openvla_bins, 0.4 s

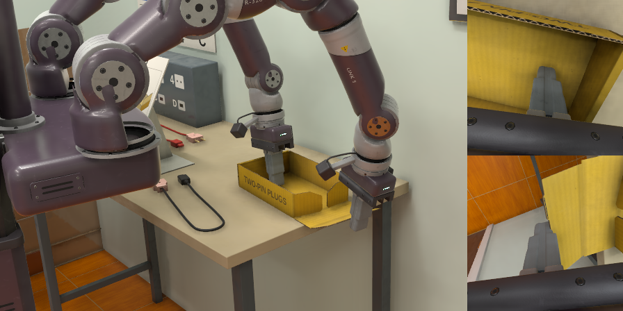R 231 123 1266, -5 84 53, -50 -48 72, 0. L 93 53 1489, 13 96 23, -49 -14 86, 0. Base. Camera 1374, -7 -94 -34

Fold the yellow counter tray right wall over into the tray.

116 110 142 131 128 131 0 128 128 128 128 128 128 0 128 128 128
